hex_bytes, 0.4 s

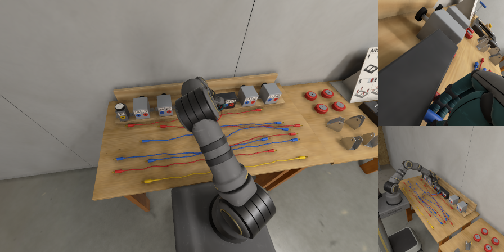R 142 648 562, 0 100 7, 100 0 10, 8, tips 9 28 105, 19 47 105, 5 49 105. Base. Head -9 55. Camera 1553, 0 82 58, 100 0 0

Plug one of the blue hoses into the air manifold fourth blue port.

7C88027FC7F77ED819FFF7C671D85D80787783280785382E800800800800800
